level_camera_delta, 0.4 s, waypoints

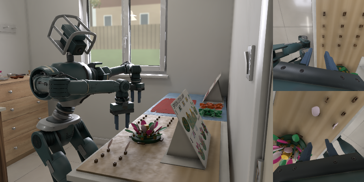R -74 380 1150, -2 100 4, -89 0 -45, 44. L -5 339 1575, 0 100 0, 84 0 -54, 41. Base. Camera 496, 0 17 99, 100 0 0

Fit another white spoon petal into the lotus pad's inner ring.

R462512450502417502500 L500500500 B500500500
